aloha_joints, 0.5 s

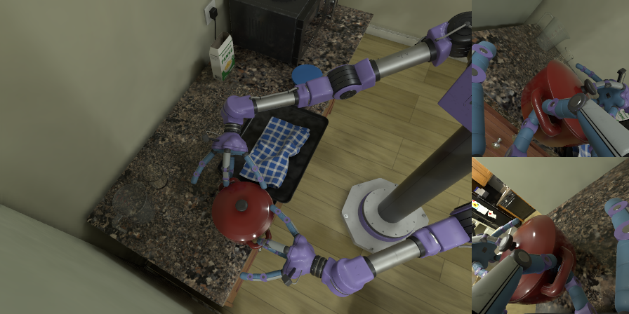R joints 60 21 28 103 -84 121, 890 -336 1040, 59 73 -36, -23 -28 -93, 14, tips 0 0 172, 116 0 177, -1 34 182, -132 -1 168. L joints 59 -11 29 80 -58 122, 898 -105 1039, 51 -82 -27, 22 -19 96, 4, tips 0 -5 169, 115 0 177, -1 -28 180, -116 1 177. Camera 1019 75 2029, -19 -43 -88, -86 51 -6
[1.031, -0.198, 0.503, 1.396, -1.008, 2.131, 0.02, 0.000, -0.005, 0.169, 0.115, 0.000, 0.177, -0.001, -0.028, 0.180, -0.116, 0.001, 0.177, 1.050, 0.375, 0.482, 1.794, -1.472, 2.119, 0.07, 0.000, 0.000, 0.172, 0.116, 0.000, 0.177, -0.001, 0.034, 0.182, -0.132, -0.001, 0.168]

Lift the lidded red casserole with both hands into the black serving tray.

[1.023, -0.198, 0.526, 1.393, -1.018, 2.149, 0.00, 0.004, -0.009, 0.166, 0.116, 0.000, 0.177, -0.008, 0.008, 0.157, -0.116, 0.000, 0.177, 1.037, 0.376, 0.516, 1.784, -1.475, 2.143, 0.00, 0.002, 0.009, 0.166, 0.115, 0.000, 0.177, -0.005, -0.008, 0.158, -0.125, 0.000, 0.173]
